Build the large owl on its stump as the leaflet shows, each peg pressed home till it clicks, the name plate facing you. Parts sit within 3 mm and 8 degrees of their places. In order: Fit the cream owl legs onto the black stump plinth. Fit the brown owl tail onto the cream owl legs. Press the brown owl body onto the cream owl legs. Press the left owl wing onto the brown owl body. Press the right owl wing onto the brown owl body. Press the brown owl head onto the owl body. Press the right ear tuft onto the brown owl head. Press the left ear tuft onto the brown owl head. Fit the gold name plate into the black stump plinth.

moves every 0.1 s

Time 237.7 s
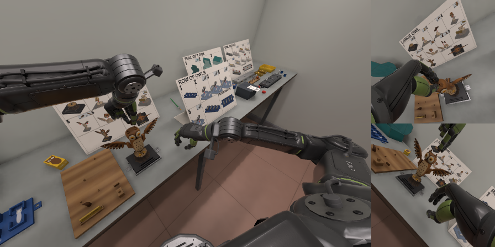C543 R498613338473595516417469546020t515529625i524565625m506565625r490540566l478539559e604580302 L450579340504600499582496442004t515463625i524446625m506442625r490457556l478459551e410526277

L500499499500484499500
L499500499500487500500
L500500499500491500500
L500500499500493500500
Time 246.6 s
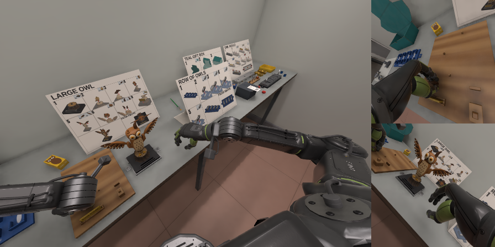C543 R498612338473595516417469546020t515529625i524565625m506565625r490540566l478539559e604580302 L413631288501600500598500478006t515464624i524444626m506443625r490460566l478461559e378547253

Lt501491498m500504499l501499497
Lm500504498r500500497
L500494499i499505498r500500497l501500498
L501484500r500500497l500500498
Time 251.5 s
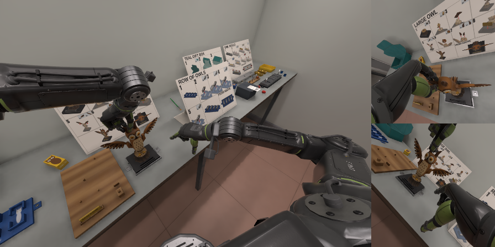C543 R498612338473595516417469546069t515490624i516604624m506544578r490540566l478539559e604580302 L445585335502600502595499467005t514463624i523444625m506443625r490457556l478458551e413521276

Rt500497499 L500500499
Rm500499497
hold
hold
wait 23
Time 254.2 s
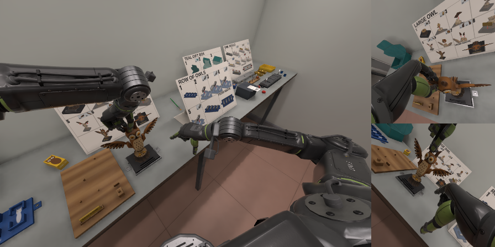C543 R498612338473595516417469546071t515488623i515604624m506543574r490540566l478539559e604580302 L446585335502600502595499467005t514463624i523444625m506443625r490457556l478458551e413521277

R492499493498501500500t500502501i500499500 Lt501493498i499504498m500504498
R483499487495501500500t500506501i500496501 Lt500498500i500501500m500501500
R474500481492502501500t500510502i500496501 Lt500501500i500499500m500499500
R467500476490503501500t500507501i499498500 L499499499t500503500i500496500m500496500
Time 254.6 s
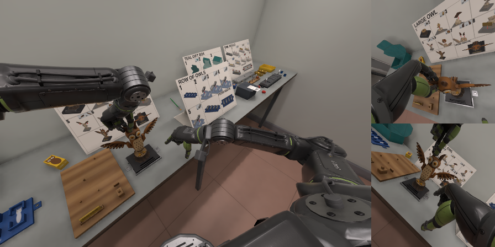C543 R489613332472596508418472551059t515495625i515596627m506543574r490540566l478539559e598585305 L446585335502600502595499467007t514465624i524443625m506442625r490457556l478458551e413521277

R462500472488503501500t500505500i500500499 L499491498t500505500i500493500m500494500r500500501
R460500471488503502500t500503500i500496499 L496482497500502500500t501501500i500497500m500498500r500501502l500501501
R459501471488504503500t500504500i500496499 L486482491500507500500t501506500i500493500m500495500r500500503e485488485
R458501470487504503500t500510500i500497498 L475488484500512500500t501506500m500495500r500501504l501502505e472490477
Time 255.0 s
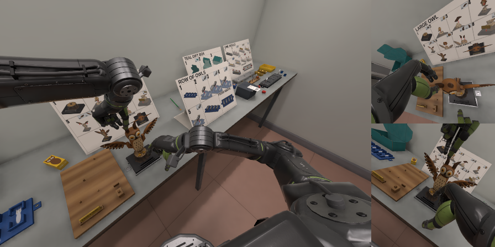C543 R471614319468594491423480560051t515500625i515590626m506543574r490540566l478539559e579597311 L442580333502600502592499460018t515469624i524436625m506436625r490458558l478459552e409518273

R458500470487504504500t500510500i500494499 L468495481500515500500t500506500i500494500m500494500l501501503
R459501471487505504500t500503500i500499500 L465502480500517500500t500505500i500495500m500495500r501503504l501502504
R460502471488505504500t500507500i500493500m500500498r500500498l501500499 L465506479500517501500r500502504l501502503
R461501471488505504500t500508500i500491500m500501500r499500500l501500501 L466507479500517501500t500504500i500497500m500497500
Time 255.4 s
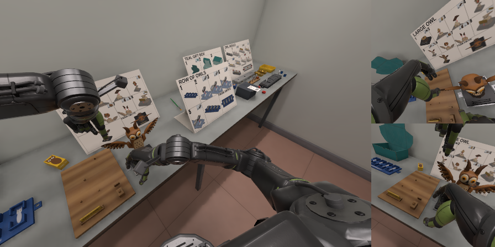C543 R452615306461589475428488569039t515510625i515585626m506543573r490540565l479539559e560607311 L427581324502600501579499438030t515475624i524430625m506430625r490460563l479462557e393519259

R462501470488506505500t500510500i500490500m500500501r500500501e460517488 L467507479500517500500r500500502l500500502e465510460
R463501470488506505500t500509500i500489500m500500501r500500501l500500501 L468507479500517500500t500503500i500497500m500497500r500500502
R463502471488506505500t500509500i500495500 L467507479500517501500
R464503472489506506500t500509500i500494500 L466508480500517501500t501503500i500497500m500497500r500499501l500499501
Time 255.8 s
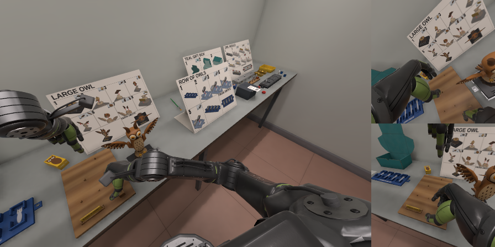C543 R435616293452580463436496576022t515521625i515574626m506543574r490540566l479539560e542615304 L412585316501600501560500420036t515478624i524427625m506427625r490460565l479462559e378525241

R470503476490505506500t500503500i500493500 L467511481500517501500
R476505480492504504500t500504500 L469514481500516501500t500503500i500498500m500498500
R484508486495503503500t500501499i500497499 L475517484500513500500
R491509491497503503500t500507499i500494499m500500499r500500499l500500499 L482519488500510500500t500501500
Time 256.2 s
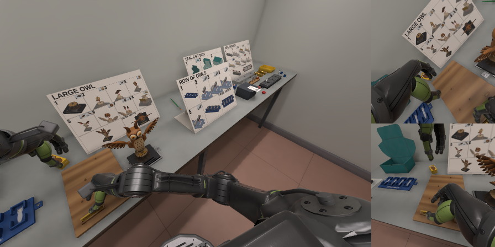C543 R425619286445573458440501580015t515526624i515567625m506543574r490540566l479539560e534620295 L399592309501600501541500409041t515481624i524425625m506425625r490459566l478461559e370536222

R496508496t500503500i500497500m500501500r500501500l501500500 L490518493500506501500e497510486
R500507499t500503499i500496499r500500499l500500499 L496516497
R501503500t500499500i499500500m500500501r500500501l500500501 L500511499500501500500
Rt500500501 L501508499
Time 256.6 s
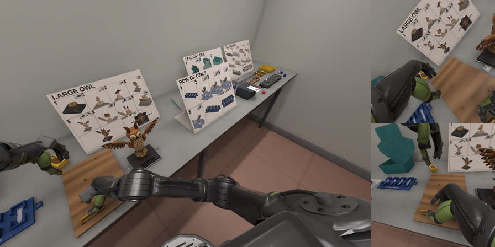C543 R424622285444572458441501581010t515529624i515564625m506544574r490540566l479539559e534622293 L397599307501600500536500407041t515481624i524425625m506425625r490459566l478461559e368540218

R501499499t500500501i500501501
L501500499
hold
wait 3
R502499500 L502499500
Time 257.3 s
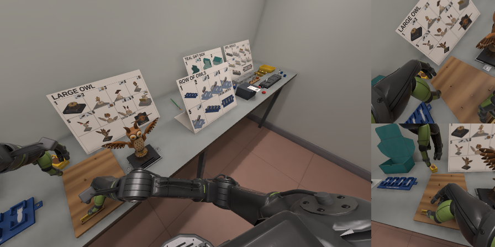C543 R424622285444572458441501581010t515529625i515565626m506543574r490540567l478539560e534622293 L397600307501600501537500407041t515481624i524425625m506425625r490459566l478461559e368540218

R503499501 L503498501
hold
R502499500499500500500
hold
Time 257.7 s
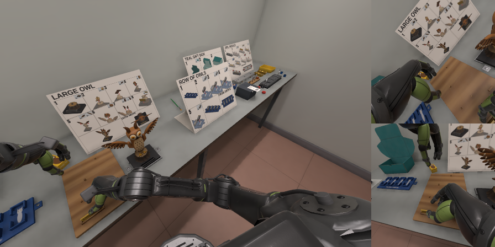C543 R424622285444572458441501581010t515529625i515565626m506543574r490540567l478539560e534622293 L397600308501600500537500407041t515481624i524425625m506425625r490459566l478461559e368540219

R501499499500500500500 L501499499
R501503499
R502510499500500499500e504501501
R503515499
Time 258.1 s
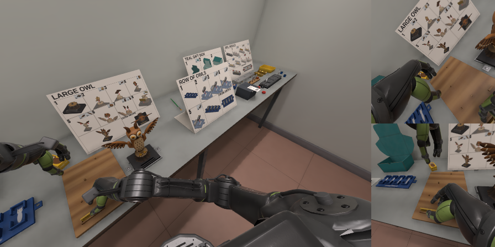C543 R425625285445572458441502581010t515529625i515565626m506543574r490540567l478539560e535622293 L397600308501600501537500407041t515481624i524425625m506425625r490459566l478461559e368540219

R502516500
R501514500
R501510499500500500500
R501506499
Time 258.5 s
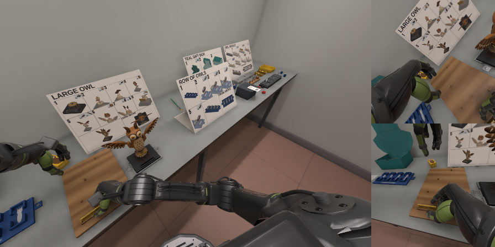C543 R425630285445572458441502581010t515529625i515565626m506543574r490540567l479539560e537623291 L397600308501600501537500407041t515481624i524425625m506425625r490459566l478461559e368540219

hold
hold
Rl500500499
R502501500t500506500i500494500
hold
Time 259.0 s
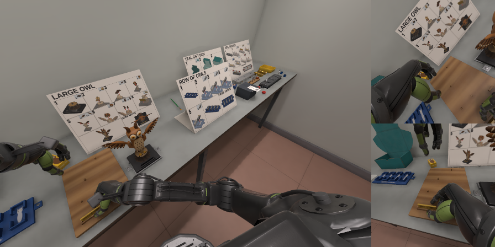C543 R425631285445573458441502581006t515532625i515562626m506543574r490540567l479539559e537623291 L397600308501600501537500407041t515481624i524425625m506425625r490459566l478461559e368540219

R502501500t500506500i501493500
Rt500506500i501493500l500500501
Rt500505500i501493500
Rt500506499i501494499
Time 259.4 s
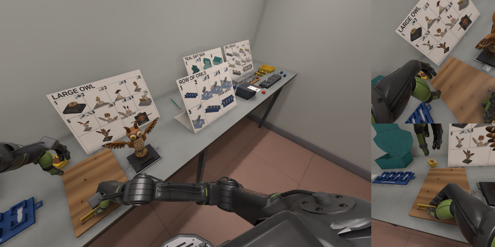C543 R425631285445573458441502581000t515538625i516555626m506543574r490540567l479539560e537623291 L397600308501600501537500407041t515481624i524425625m506425625r490459566l478461559e368540219

Rt500504499
Rt500507497i501492497m500500499r500500499l500500499
Rt501512496i502487495m500500497r500500497l500500497
Rt502515495i503484494
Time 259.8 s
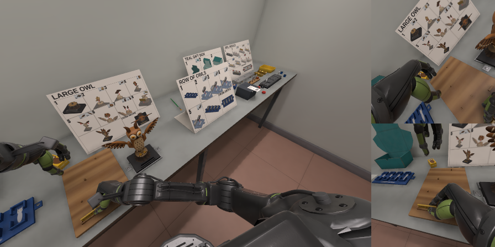C543 R425631285445573458441502580000t515539624i517553626m506544572r490540565l479539558e537623291 L397600308501600501537500407041t515481624i524425625m506425625r490459566l478461559e368540219

Rt502515495m500500497r500500497l500500497
R502496500m500500497r500500497l500500498
R503485500m500500497r500500497l500501498
R507474504t500512496i498487495m500500497r500500497l500501498
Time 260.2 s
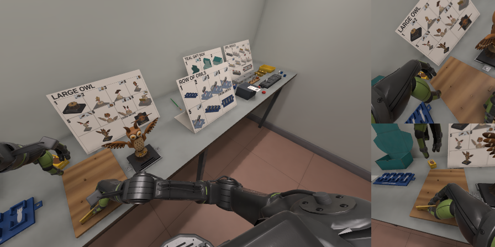C543 R425627286445572458441502581000t515539624i520552626m506544569r490540561l479540555e537623292 L397600308501600500537500407041t515481624i524425625m506425625r490459566l478461559e368540219

R515468512499500500500t500508497i497492497m500500497r500500497l501501498
R525471522t502506498i498493497m500500497l500501498
R533479530t503507498m500500497r500501498e528487523
R538487534t503509497i501491497m500501498l500501499e538487522
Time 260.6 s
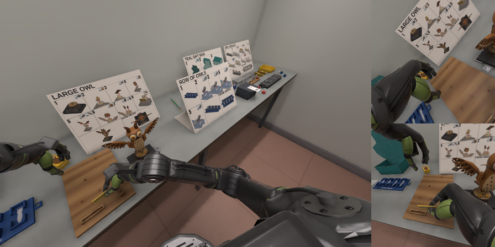C543 R437616296445572458441503581000t515539624i516553626m506544565r490540559l479541553e543618300 L397600308501600501537500407041t515481624i524425625m506425625r490459566l478461559e368540219

R539492535t502508497i501493497m500501498r500501498l500501499
R539495535t502507498i501493498m500501499r499501499l500500499
R539497536r499502499
R537500538m500500501l500499501
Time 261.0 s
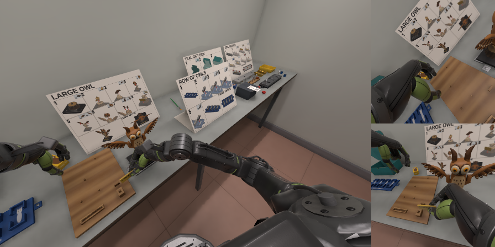C543 R454614312445572458441503581000t515539624i516553626m506545564r490542557l478541552e562612305 L397600308501600501537500407041t515481624i524425625m506425625r490459566l478461559e368540218

R534505540499500501500r500501500
R527510540
R516515536
R505516528t502508497i501492497
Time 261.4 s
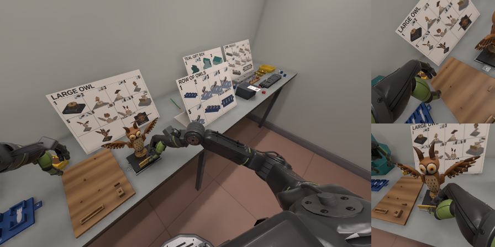C543 R464620329445571457441503581000t515539624i516553626m506545565r490542557l478541553e574607306 L397600308501600501537500407041t515481624i524425625m506425625r490459566l478461559e368540218

R497515518t502509497i501491497l501500500
R493512510t503511496i502490496m500500499r500500499l500501499
R494509506t502509497i501491497m500500498
R497505504t502507498i501493498m500500499
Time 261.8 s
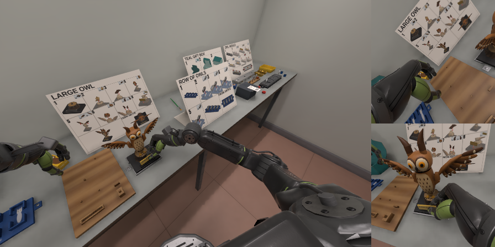C543 R462625334445571456441503580000t515539624i516553626m506545564r490542557l478542552e571608306 L397600308501600500537500407041t515481624i524425625m506425625r490459566l478461559e368540218

hold
Rm500500501r500500501l501499501
hold
hold
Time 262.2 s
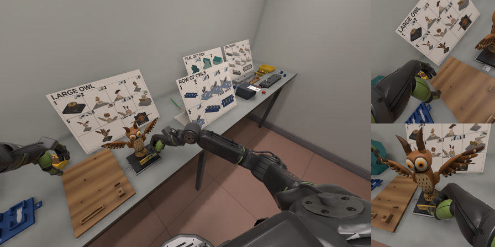C543 R461625334445571457441503581000t515538624i516553626m506545564r490542558l478541552e571608306 L397600308501600501537500407041t515481624i524425625m506425625r490459566l478461559e368540218

R501500499501502501500
R502502499504505504500
R503503498505505506500
hold
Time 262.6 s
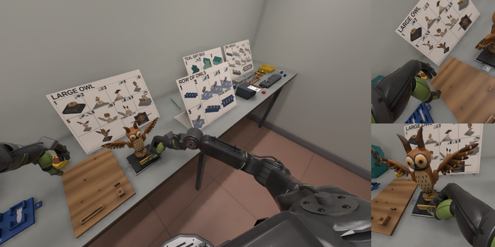C543 R462627334439570463445496584000t515538624i516553626m506545564r490542558l479541553e573610303 L397600308501600501537500407041t515481624i524425625m506425625r490459566l478461559e368540218

R501500499
R500501500
R501502499
R501502499
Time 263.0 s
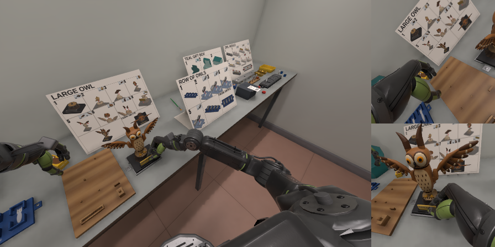C543 R462627334439570463445496584000t515538624i516553626m506545564r490542558l479541553e573611302 L397600308501600500537500407041t515481624i524425625m506425625r490459566l478461559e368540218

R501502499
R501502499
R501502499
R501502500
